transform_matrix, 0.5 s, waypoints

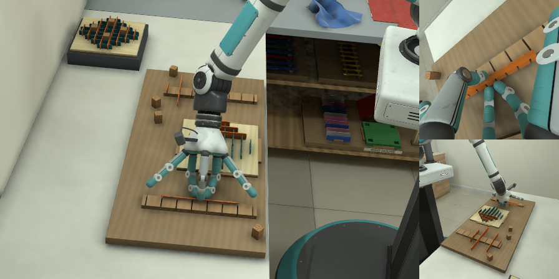R 502 387 45, -12 63 -77, 15 -75 -64, 18, tips 0 -17 147, 113 -37 129, 10 13 147, -10 14 147, -113 -37 129. Camera 292 1443 1068, 15 -77 -63, -97 -25 7
matrix: 0.982 0.150 -0.118 0.502 0.191 -0.755 0.628 0.387 0.005 -0.639 -0.769 0.045; gripper: 0.018; thumb: 0.000 -0.017 0.147; index: 0.113 -0.037 0.129; middle: 0.010 0.013 0.147; ring: -0.010 0.014 0.147; little: -0.113 -0.037 0.129

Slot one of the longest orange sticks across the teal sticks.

matrix: 0.982 0.161 -0.099 0.501 0.189 -0.840 0.509 0.390 -0.001 -0.519 -0.855 0.044; index: 0.112 -0.036 0.129; little: -0.114 -0.037 0.128
